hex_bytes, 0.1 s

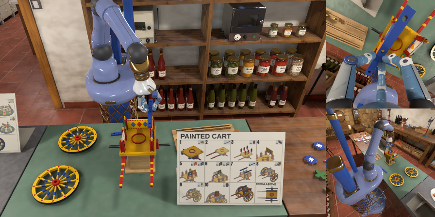R -75 634 853, 11 99 0, -99 11 -1, 14, tips 0 -21 147, 8 8 144, -8 8 143. Base. Camera 937, -1 60 80, 100 2 0

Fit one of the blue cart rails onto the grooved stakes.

7FE7FD835800800800FFF800800800800800800800800800800800800
